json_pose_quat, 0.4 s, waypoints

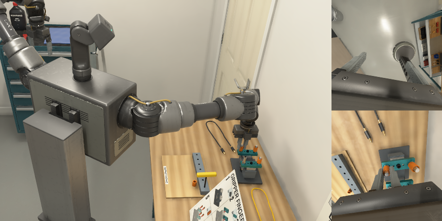R 580 -505 131, 0 0 -100, 56 -83 0, 18. L 346 530 445, 0 0 -100, 0 -100 0, 110. Base. Camera -740 -729 1201, 74 37 -57, 48 -87 6
{"right": {"position": [0.580, -0.505, 0.131], "rotation": [0.002, 0.956, 0.293, -0.002], "gripper": 0.018}, "left": {"position": [0.346, 0.530, 0.445], "rotation": [0.000, 1.000, 0.000, 0.000], "gripper": 0.110}, "base": [0.000, 0.000, 0.000]}

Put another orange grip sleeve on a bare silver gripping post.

{"right": {"position": [0.580, -0.505, 0.128], "rotation": [-0.002, 0.956, 0.293, -0.003], "gripper": 0.034}}
